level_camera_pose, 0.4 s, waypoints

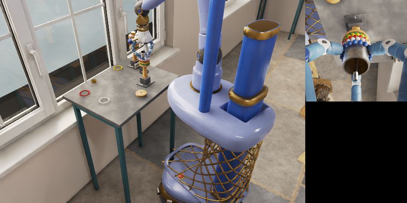R -58 638 1257, 0 100 0, -29 0 96, 48, tips 0 -32 135, 28 16 134, -28 16 134. Base. Camera 1609, -1 60 80, 100 2 0
R485659564500600500471500596048t500500500i500500500m500500500 B500500500

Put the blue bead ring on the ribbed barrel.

R486660564500600500471500596033t500503499i495497498m505498498
